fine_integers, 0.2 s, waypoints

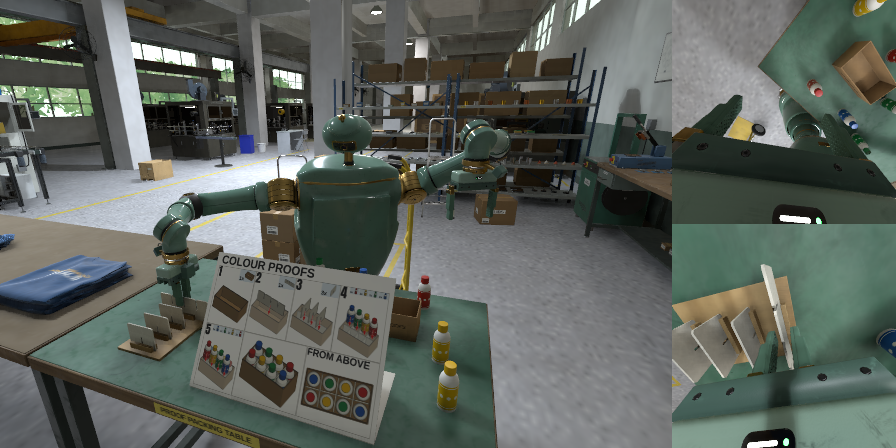R 360 -543 916, 0 0 -100, -87 49 0, 19. L 447 274 1147, 0 0 -100, 0 -100 0, 110. Base. Camera 1319 -252 1432, -94 16 -31, 17 99 -1
35950,-54279,91621,-15807,27135,-35,1899,44733,27396,114720,-31410,7,58,11000,0,0,0

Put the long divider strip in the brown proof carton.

35990,-54288,91575,-15801,27129,-44,1599,44745,27426,114706,-31412,7,59,11000,0,-3,0
